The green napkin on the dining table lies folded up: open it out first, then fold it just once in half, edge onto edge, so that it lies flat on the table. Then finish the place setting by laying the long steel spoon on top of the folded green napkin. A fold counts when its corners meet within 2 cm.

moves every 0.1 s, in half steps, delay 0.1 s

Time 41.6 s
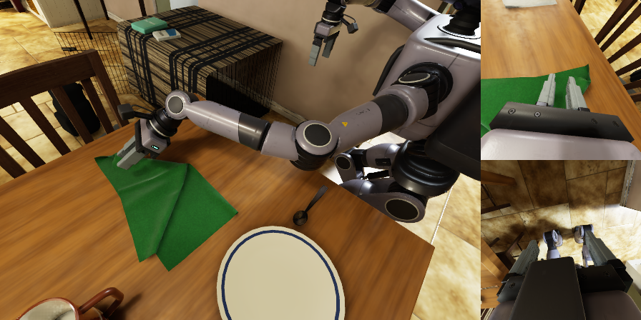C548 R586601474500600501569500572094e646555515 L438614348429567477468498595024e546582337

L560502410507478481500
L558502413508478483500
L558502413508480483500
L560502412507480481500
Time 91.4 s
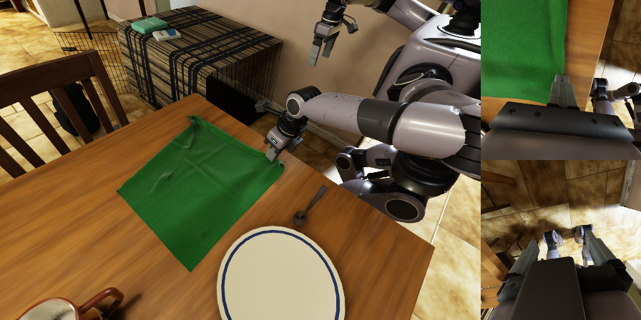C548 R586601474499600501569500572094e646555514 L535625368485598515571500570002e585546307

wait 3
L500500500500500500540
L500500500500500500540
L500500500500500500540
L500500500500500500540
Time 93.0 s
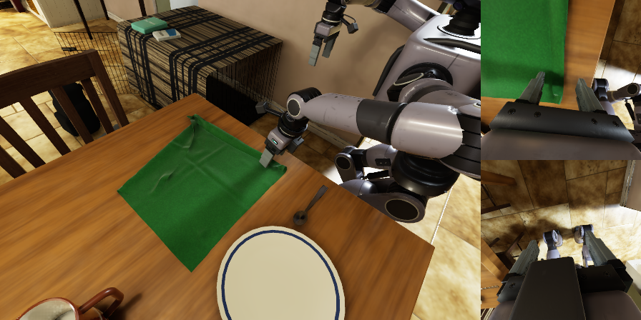C548 R586601474499600501569500572094e646555515 L535626368485598515571500570062e585546307

L510508491488500489500
L509508489488500489500
L509506489488500489500
L509508493492500492500
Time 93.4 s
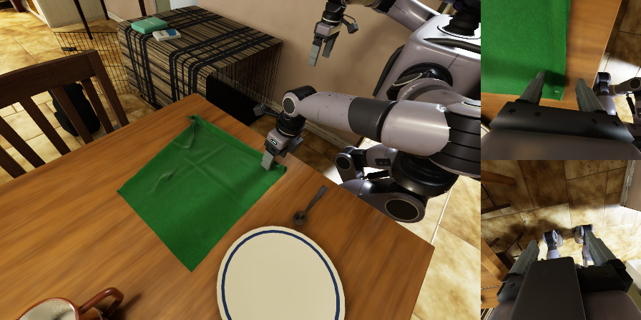C548 R586601474499600501569500572094e646555515 L537627366492599507571500570062e582547308

L503512497
L500512500
L500512500
L500512500
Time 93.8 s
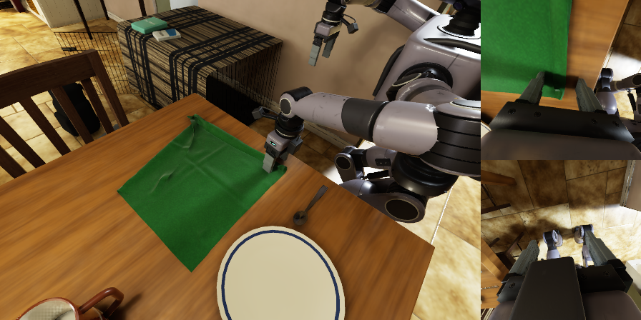C548 R586601474499600501569500572094e646555515 L538629366496600504571500570062e579547309

L500500500
hold
hold
hold
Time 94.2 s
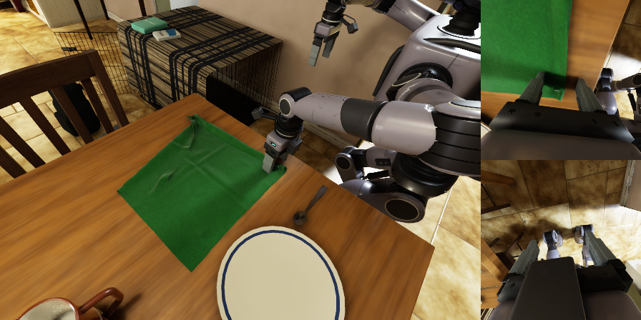C548 R586601474500600501569500572094e646555515 L538630366496600503571500570062e579547309

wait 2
L500498500
L502496501
L512496513
L525500524
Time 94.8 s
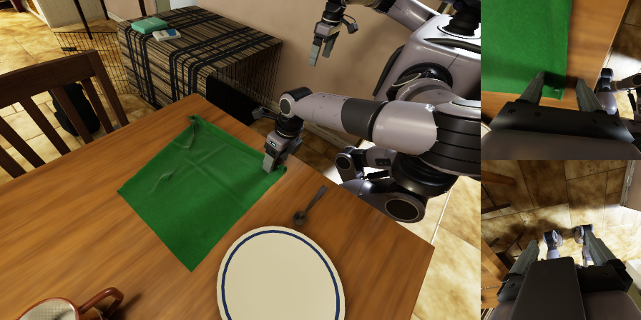C548 R586601474499600501569500572094e646555515 L538629366496600503571500570062e579547309

L531502529
L531500529
L532500531499500498500
L532500531
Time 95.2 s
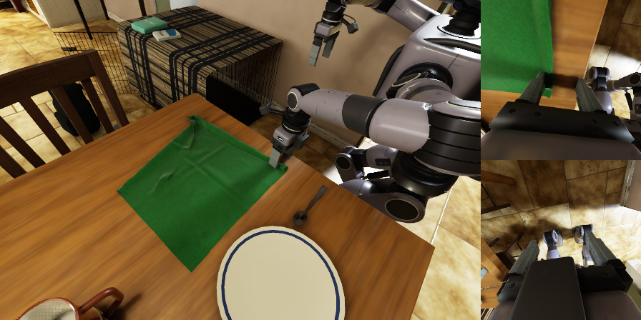C548 R586601474499600501569500572094e646555514 L544629371496600503571501570062e578548309

L532500531
L528496527
L518480518
L506464507
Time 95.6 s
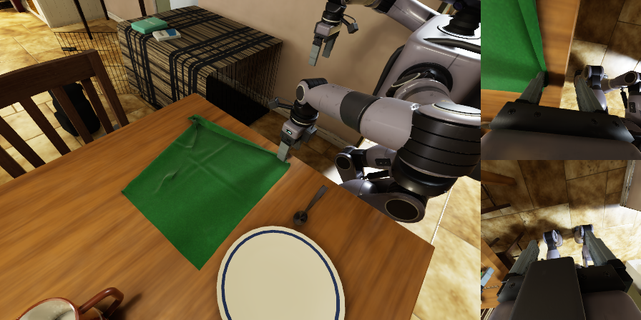C548 R586601474499600501569500572094e646555514 L550629377496600503571500570062e574550310

L502470501
hold
hold
hold
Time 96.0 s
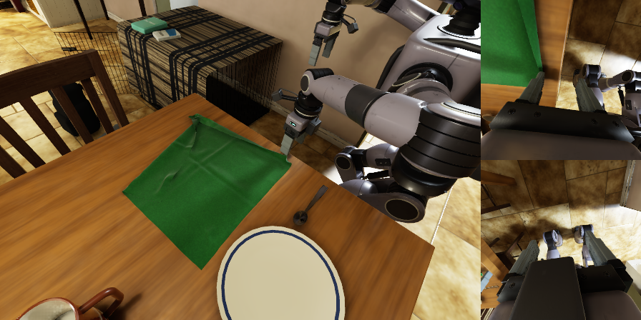C548 R586601474499600501569500572094e646555514 L551623378496600503571500570062e576550310

hold
hold
hold
L493500490500498500460
L485498477501496498460
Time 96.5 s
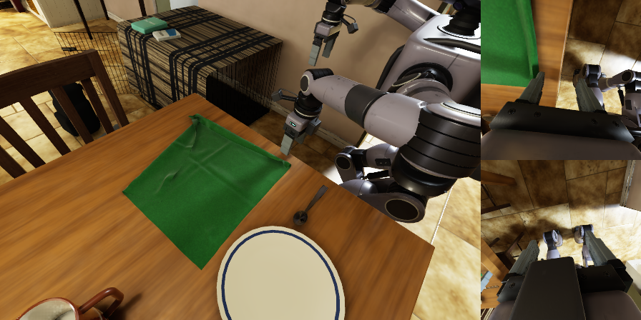C548 R586601474499600501569500572094e646555515 L551624378497600503571500570062e576550310

L479498464501494496460
L476496459501494496466
L473496456501492496500
L473498456501492496500
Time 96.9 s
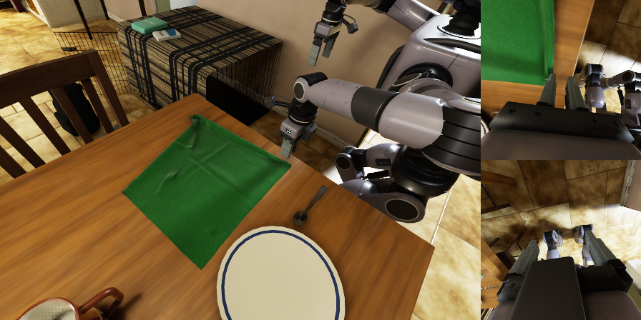C548 R586601474499600501569500572094e646555515 L546623370500600504568498573022e581546309

L473498456499492496500
L475500457499492496500
L479510464
L484520473499496498500
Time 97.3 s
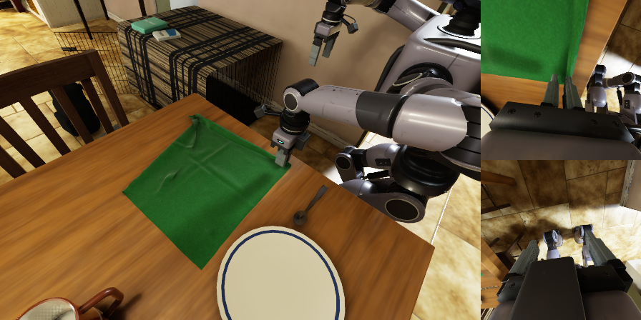C548 R586601474499600501569500572094e646555515 L541623361502600504563495577014e585544308

L492522486
L496520495
hold
L500504500
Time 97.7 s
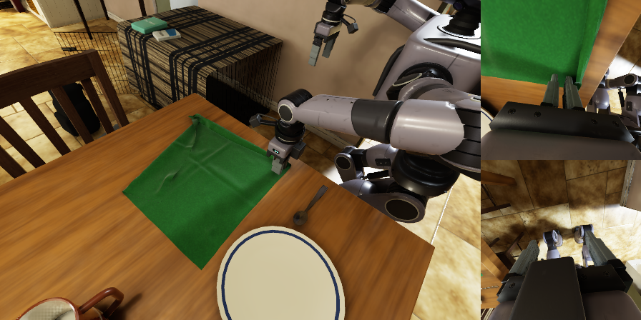C548 R586601474499600501569500572094e646555515 L539627359503600504563495578014e584545308

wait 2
L501502502
L500506500
L500512500
L500512500
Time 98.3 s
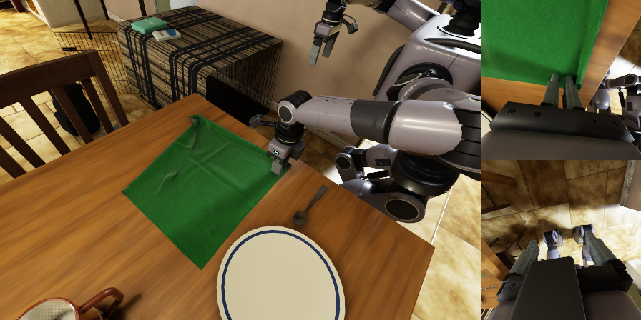C548 R586601474499600501569500572094e646555515 L539628359503600504562495578014e584545308

L500512500
L500512500
L500500500
hold
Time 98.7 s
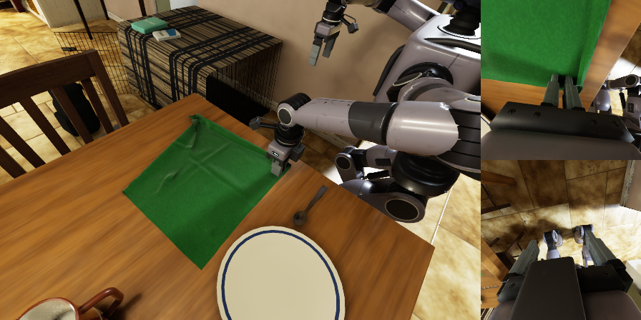C548 R586601474499600501569500572094e646555515 L539629359502600503562496578014e583545308

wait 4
L500500500500500500513
L500502500
hold
hold
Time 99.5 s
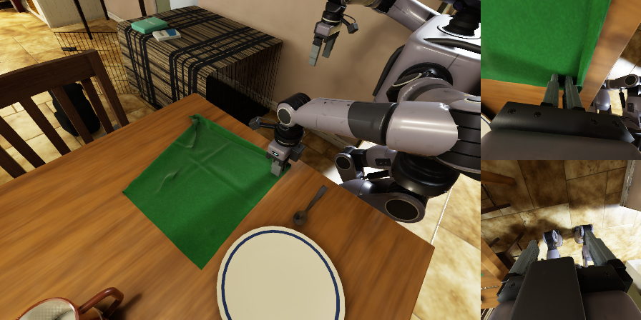C548 R586601474499600501569500572094e646555515 L539629359503600504562495578014e583545308

hold
hold
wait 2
L502502501500500500513
L505502505
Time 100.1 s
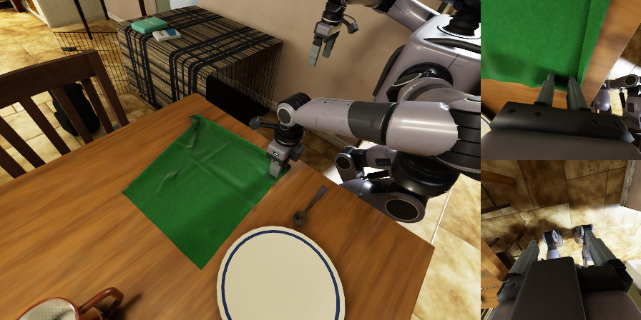C548 R586601474499600501569500572094e646555515 L539629359503600503562496578027e583545308

L506502507499500502512
L507502509
L507502509498500501513
L507502510
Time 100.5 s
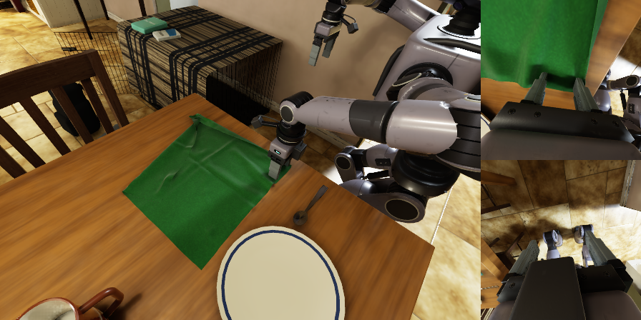C548 R586601474499600501569500572094e646555515 L540629360501600502563497578052e583545308

L507502510500500500513
L507502510
L507502509500500500512
L507502509
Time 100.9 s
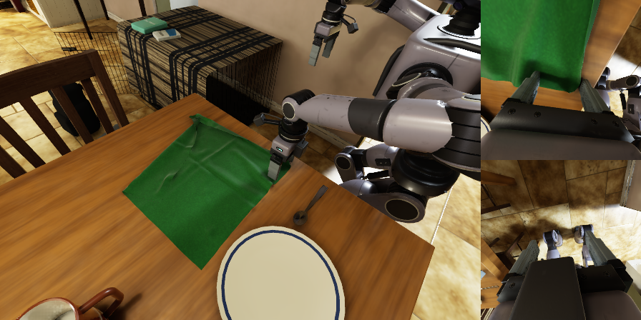C548 R586601474499600501569500572094e646555514 L542629362501600501563498578078e582545309

L507502509
L507502510
L507490509
L504470505
